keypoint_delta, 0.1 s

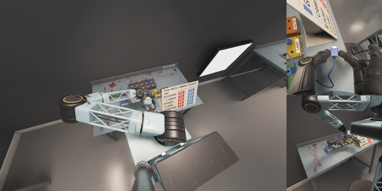R 118 909 449, 63 77 -6, -4 -4 -100, 21, tips 0 -22 176, 30 108 169, 0 22 178, -30 109 169. Camera 1892, 0 85 53, 100 0 0

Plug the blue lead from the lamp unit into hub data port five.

R482457506493502505500504536t500505498i500493504m500492497r500495503
